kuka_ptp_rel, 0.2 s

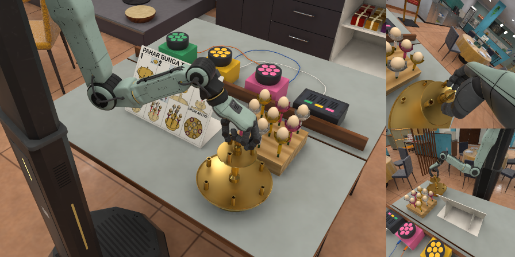R joints 62 6 114 -4 -83 5, 331 -452 254, -1 0 -100, 39 -92 0, 46, tips 19 24 149, 31 88 150, 8 88 150, -13 48 80. Torso joints 837. Base. Camera -371 -978 1060, 52 54 -66, 72 -69 0

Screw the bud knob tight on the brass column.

PTP_REL {A1 4.36, A2 1.26, A3 -1.56, A4 11.57, A5 -1.00, A6 -16.94}
GRIP(45.7)
